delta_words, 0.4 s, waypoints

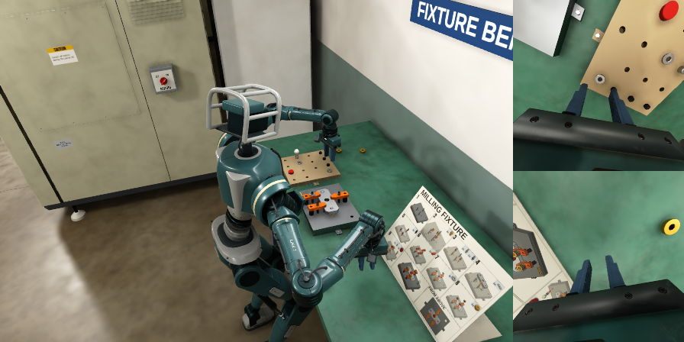R 272 1019 829, -1 100 0, -100 -1 -5, 27. L 248 971 1457, 0 100 0, -44 0 90, 40. Base. Camera 1085, -6 57 82, 99 11 0

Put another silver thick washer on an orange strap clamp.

R right 0 L right 2 down 81 away 8 tipaway 0
